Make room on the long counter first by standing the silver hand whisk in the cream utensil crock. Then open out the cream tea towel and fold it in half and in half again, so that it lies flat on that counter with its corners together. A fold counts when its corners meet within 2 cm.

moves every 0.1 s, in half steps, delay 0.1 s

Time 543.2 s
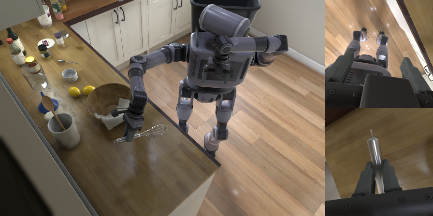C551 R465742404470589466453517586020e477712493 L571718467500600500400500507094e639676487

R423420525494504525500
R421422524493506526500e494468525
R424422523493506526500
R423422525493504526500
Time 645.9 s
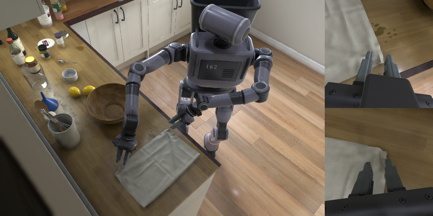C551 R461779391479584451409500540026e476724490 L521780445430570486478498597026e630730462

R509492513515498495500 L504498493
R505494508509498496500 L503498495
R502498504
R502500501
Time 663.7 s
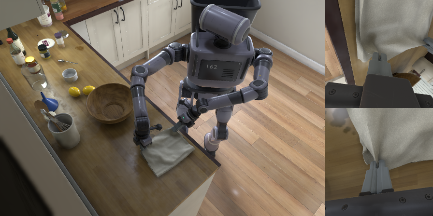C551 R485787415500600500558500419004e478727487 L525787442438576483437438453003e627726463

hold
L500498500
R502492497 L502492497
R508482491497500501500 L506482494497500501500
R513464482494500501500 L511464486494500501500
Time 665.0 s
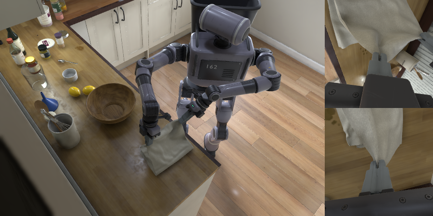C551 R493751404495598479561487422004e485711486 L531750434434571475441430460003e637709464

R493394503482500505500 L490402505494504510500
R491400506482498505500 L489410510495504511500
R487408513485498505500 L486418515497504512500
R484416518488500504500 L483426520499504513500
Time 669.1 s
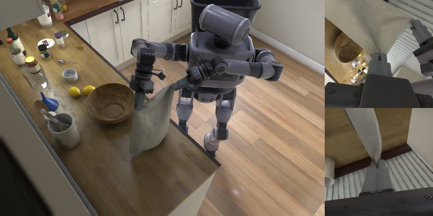C551 R482704416484588455563474427004e480694501 L519705446413545481462413467003e635700469

R478502519502500501500 L477470526502506520500e496498502
R479502518503500502500 L481474519501504517500
R483502515 L485478516500504514500
R489500510 L488482511500504512500
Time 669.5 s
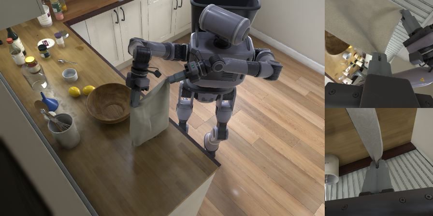C551 R477704420482588457563477426004e476695504 L514699451406532485474409468003e634699469

R494500506499500502500 L492490509
R496500502
hold
hold
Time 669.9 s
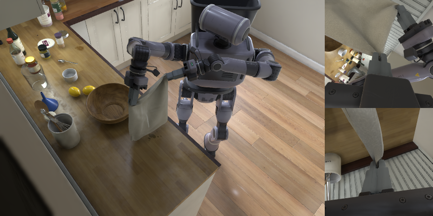C551 R476704421482588457563477426004e475696505 L512697453405529486477408468003e634700469

hold
hold
hold
hold
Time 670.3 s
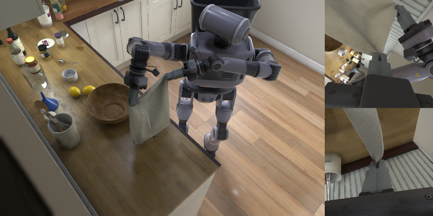C551 R476704422482588457563477426004e475696505 L512697453405529486477408468003e634700469

hold
hold
hold
hold
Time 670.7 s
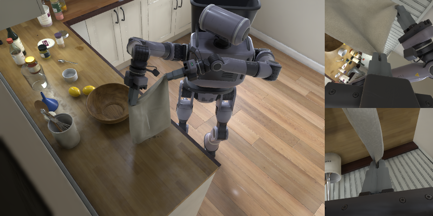C551 R476704421482588457563477426004e475696505 L512697453405529486477408468003e634700469

R505510489501500498500 L506508490498498496500
R511522476502500497500 L513520480496496491500
R519534467502500497500 L521530471496494483500
R527538465503500495500 L527536465497494479500
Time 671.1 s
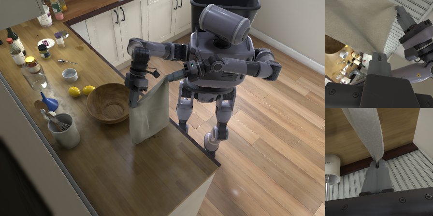C551 R477706419483589458563477426004e477696503 L514699451406531484475408469003e634700469

R534534458500498496500 L536532459496492476500
R541528450498498496500 L543526451497490475500
R548520443492498497500 L550518444494488475500
R553514439489496498500 L552516441494488475500
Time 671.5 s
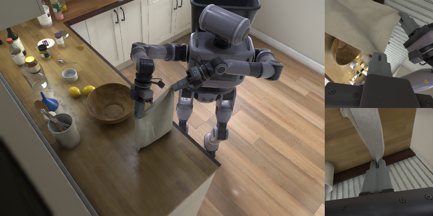C551 R485714409487590458563475426004e483698495 L522706440416548476460414469003e636698469

R554516437488496497500 L556516438494488475500
R554524437488496497500 L555524440493488477500
R550540439488496497500 L552542441494488480500
R548558443488496497500 L548560443496488481500
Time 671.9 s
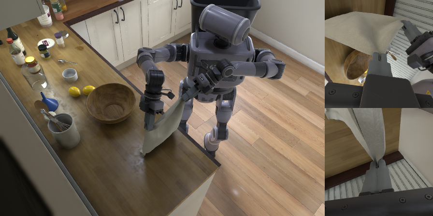C551 R495718397489587452564469430004e488700489 L532709429426559468449419469003e638697469

R546574446488498497500 L547576445497488482500
R547582449488496497500 L545584448496490483500
R547586449488496497500 L545588448498490485500
R548586447488496497500e518536476 L545590448498490485500
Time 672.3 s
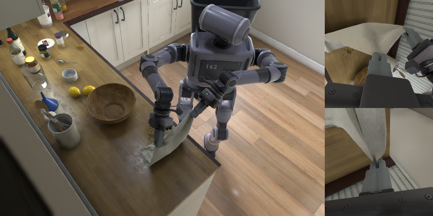C551 R506735384493582444565461434004e492709482 L543727416438568460441426467003e642703466

R548584447489496495500 L546588446496490483500
R543582451489496495500 L544588450498490485500
R532580464 L532582464501492487500
R517574480501500498500 L519578481505494489500
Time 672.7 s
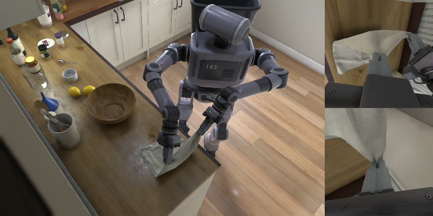C551 R516753373496578438565454439004e497718476 L552746405449573455436433463003e644709463

R494560510515502498500 L495568511509496494500e486518496
R472552537526502500500 L472560537514498500500e479514499
R457546556531502500500 L457556556517502503500
R455546559533502500500 L456554558517502503500
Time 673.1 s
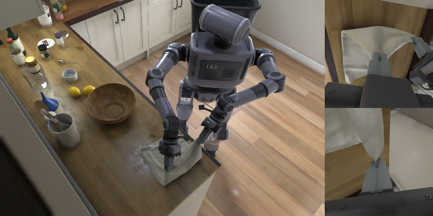C551 R515764375496584445564460434004e498721475 L551758407453578458434437458003e641712462

R457542556532504499500 L459554554515502502500
R460542553529504499500 L462552549512502503500
R462542549526504500500 L464552546512504503500
R467542545523504498500 L467550541511504502500
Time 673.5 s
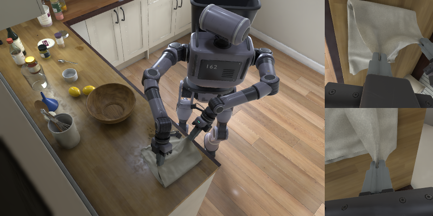C551 R506774387496594465562475426004e493723477 L542770418450581468435441452003e636717462

R470536540520504498500 L473546535509502501500
R474530533515502498500 L479536529506502502500
R483520523511502498500 L484524521505502503500
R490512512507502500500 L493516512
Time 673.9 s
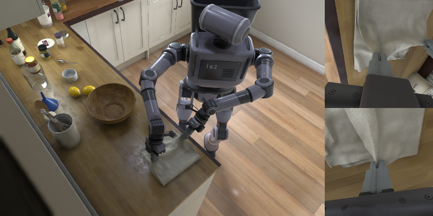C551 R499781396496598479560485422004e490726479 L536780426449582474435443450003e632722462

R497504505 L497508505
R499502502502500501500
hold
hold
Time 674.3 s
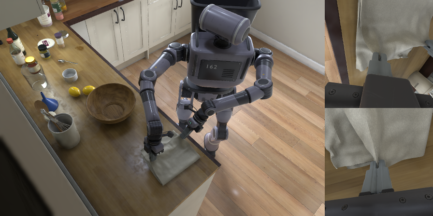C551 R498783397496598482560488421004e489726479 L535782428448582475435443449003e632723462

L500500500501500498500
hold
R500502500 L499502502
R500508500 L500508500
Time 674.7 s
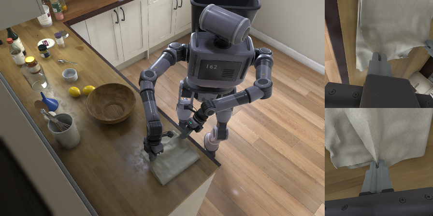C551 R498783397497598482560488421004e490726479 L535782428448582476435444449003e631723462

R500516500 L500516500501502498500
R498524499 L499522502499502497500
R498530499 L498528503500502496500
R500534500499500502500 L498532503500502496500
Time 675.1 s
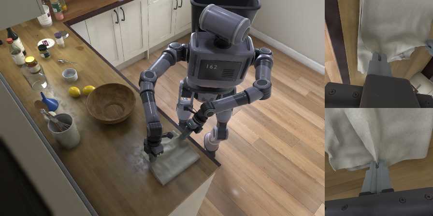C551 R498786397497598482560488421004e490728479 L535785428449583476434444450003e631725462

R498532499497500501500 L500530500500502496500
R498528499 L500524500500502496500
R500520500 L499518502
R500510500 L500512500
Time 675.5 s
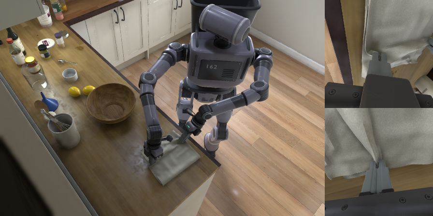C551 R497793397496598481560487421004e489731479 L535791428451584477431447451003e628728463

R500504500
hold
L498500499
hold
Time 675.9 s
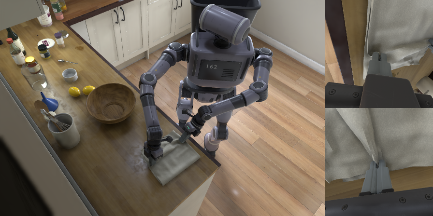C551 R498794397496598481560487421004e489732479 L535792428452585477431447451003e628729463

hold
R500502500500500500518
hold
hold
hold
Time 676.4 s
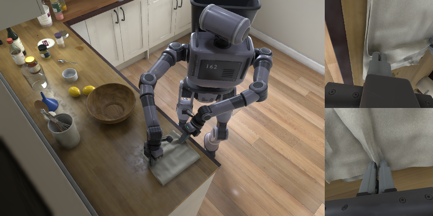C551 R498794397497598481560487421021e489732479 L535792428452585477431447451003e628729463

hold
hold
R500492500502498501500
R499480502502496501500
R498464503502494501500
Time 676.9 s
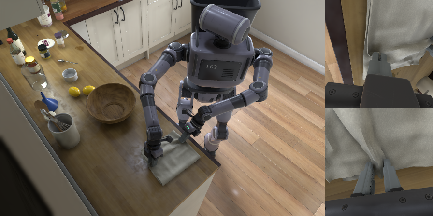C551 R497793397496598482561488422022e489731479 L535792428452585477431447451003e628729463

R495456504501490503500
R493460507497484505500
R489472510493480507504
R483488513489474510500
